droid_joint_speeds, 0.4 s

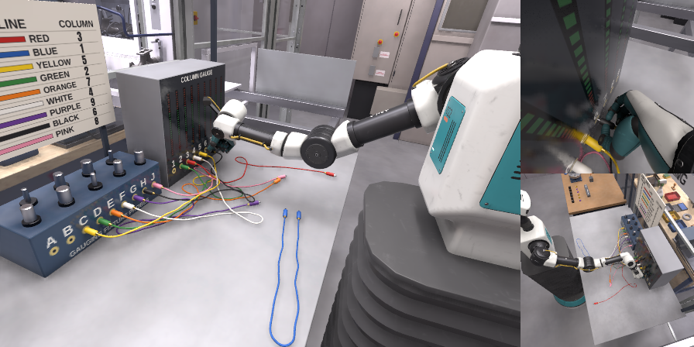R joints 49 9 47 -17 -68 99, 682 -389 43, 48 22 -85, 2 -97 -24, 2, tips 18 34 107, 19 57 108, 6 45 64, -10 42 57, -22 41 52. Torso joints 370. Base. Camera 244 512 515, 22 -85 -48, -95 -30 8

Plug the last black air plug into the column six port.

[0.05, -0.01, -0.08, -0.01, 0.03, 0.01, 1.00, 0.000, 0.000, 0.000, 0.000, 0.000, 0.000, 0.000, -0.003, 0.003, 0.000, -0.001, 0.003, 0.000, -0.003, 0.000, 0.000, 0.000, 0.000, 0.000]
